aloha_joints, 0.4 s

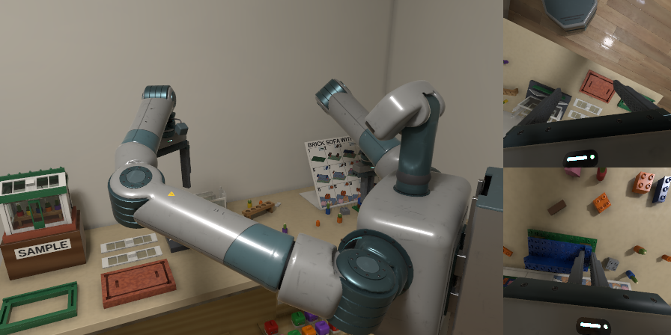R joints 121 24 116 101 -117 -50 -75, 357 -702 858, 0 0 -100, 55 84 0, 14. L joints 105 17 -76 72 98 -111 59, 668 82 1124, 0 0 -100, 0 100 0, 128. Torso joints 628. Base. Camera -88 765 1561, 53 -77 -35, -83 -56 -2
[1.827, 0.295, -1.325, 1.262, 1.717, -1.945, 1.025, 1.00, 2.104, 0.411, 2.033, 1.764, -2.039, -0.871, -1.304, 0.11, 0.628, 0.000, 0.000, 0.000]

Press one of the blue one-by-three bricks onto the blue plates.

[1.827, 0.294, -1.325, 1.262, 1.717, -1.945, 1.025, 1.00, 2.098, 0.415, 2.038, 1.757, -2.036, -0.871, -1.302, 0.00, 0.628, 0.000, 0.000, 0.001]
